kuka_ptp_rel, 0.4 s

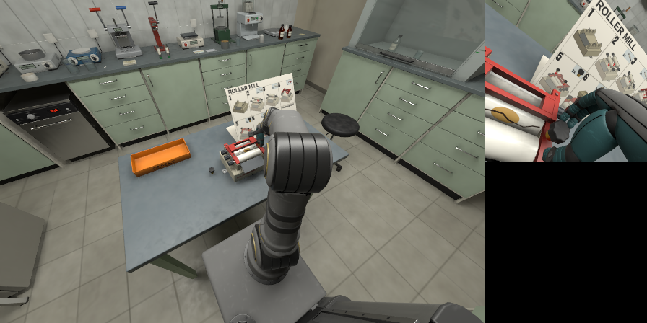R joints 22 4 -13 115 18 26 -26, 444 -216 140, -1 1 -100, 93 -37 -2, 39, tips 13 14 105, 17 65 106, 3 65 105. Torso joints 513. Base. Head -29 50. Camera 7 121 642, 56 -32 -76, -49 -87 0

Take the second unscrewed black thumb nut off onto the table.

PTP_REL {A1 -12.73, A2 2.78, A3 -3.75, A4 -3.01, A5 -39.80, A6 12.90, A7 69.12}
GRIP(38.3)
